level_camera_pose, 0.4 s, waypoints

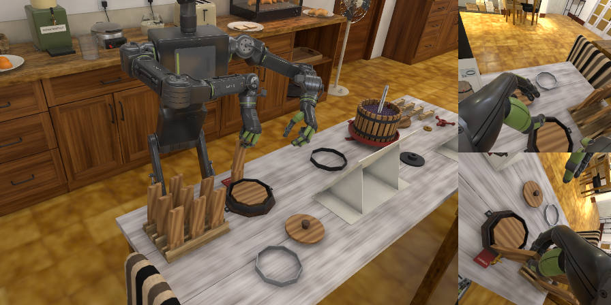R 79 711 1144, -43 90 -3, 62 27 -74, 7, tips 17 37 125, 22 60 122, 4 58 119, -10 40 66, -21 39 60. L 243 646 1080, -64 71 -30, -53 -12 84, 34, tips 15 -22 124, 24 -71 126, 7 -72 125, -10 -40 66, -21 -39 60. Base. Camera 1679, 2 55 83, 100 -4 0
R520678536457590497562527426007t500500500i500500500m500500500r500500500l500500500 L561662520436571470447488584034t500500500i500500500m500500500r500500500l500500500 B500500500

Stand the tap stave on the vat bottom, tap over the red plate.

R520678535457590498562528426000t500521492i499491497m500494497 L561662520436571470447489584034i500500499l500501500 B500501500
